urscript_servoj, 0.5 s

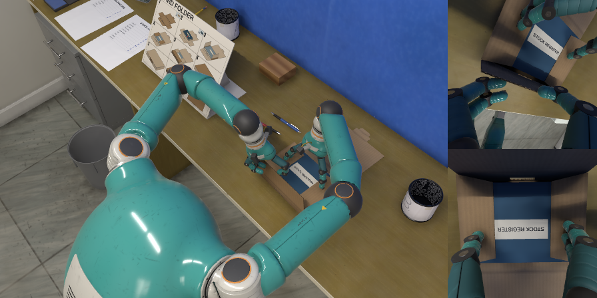R joints 118 32 -79 61 107 -96 -35, 547 -9 42, -30 2 -95, 0 100 2, 126, tips 0 -75 146, 12 74 146, -12 75 146. L joints 106 57 -60 126 -99 84 27, 440 33 86, 19 -25 -95, 38 -87 30, 45, tips 0 32 129, 12 -31 131, -12 -30 130. Torso joints 332. Base. Camera -125 -554 1302, 34 50 -80, 77 -63 -7
servoj([2.0663, 0.5541, -1.3825, 1.0584, 1.8732, -1.6712, -0.6174]) # right
rq_move(0) # right
set_thumb([0.000, -0.075, 0.146]) # right
set_index([0.012, 0.074, 0.146]) # right
set_middle([-0.012, 0.075, 0.146]) # right
servoj([1.8421, 0.9891, -1.0555, 2.2018, -1.7325, 1.4651, 0.4724]) # left
rq_move(165) # left
set_thumb([0.000, 0.032, 0.129]) # left
set_index([0.012, -0.031, 0.131]) # left
set_middle([-0.012, -0.030, 0.130]) # left
set_torso([0.332])
set_base([0.000, 0.000, 0.0000])

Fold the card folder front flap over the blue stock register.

servoj([2.0533, 0.4939, -1.3717, 0.9040, 1.9121, -1.7392, -0.7102]) # right
rq_move(15) # right
set_thumb([0.000, -0.072, 0.146]) # right
set_middle([-0.012, 0.073, 0.147]) # right
servoj([1.8114, 0.9792, -1.0712, 2.0800, -1.7137, 1.4258, 0.2314]) # left
rq_move(168) # left
set_thumb([0.000, 0.031, 0.129]) # left
set_index([0.012, -0.030, 0.131]) # left
set_base([0.000, 0.000, -0.0001])
